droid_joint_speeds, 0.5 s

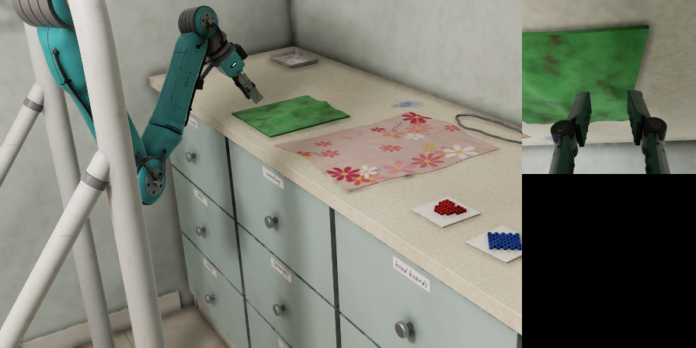R joints -30 12 130 -17 -113 21, 775 201 54, 52 -2 -86, 3 100 0, 35. Camera 35 -1389 600, 39 83 -40, 89 -46 -9

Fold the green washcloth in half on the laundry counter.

[-0.13, -0.08, 0.03, -0.06, 0.02, 0.11, 0.63]
